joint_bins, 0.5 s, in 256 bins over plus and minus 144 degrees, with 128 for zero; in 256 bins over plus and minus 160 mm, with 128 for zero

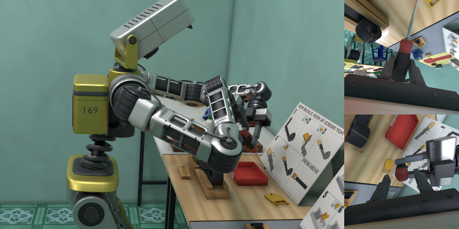R joints 67 33 -58 128 -128 95 119, 438 -57 1041, 57 27 -77, 46 68 58, 56. L joints 73 14 -62 68 -73 88 90, 468 -43 999, -34 -62 -71, 68 -68 27, 33. Torso joints 411. Base. Camera -74 -1634 1528, 16 95 -26, 99 -15 6

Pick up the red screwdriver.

126 127 126 125 125 125 127 129 128 128 128 128 128 128 128 67 128 128 128 128
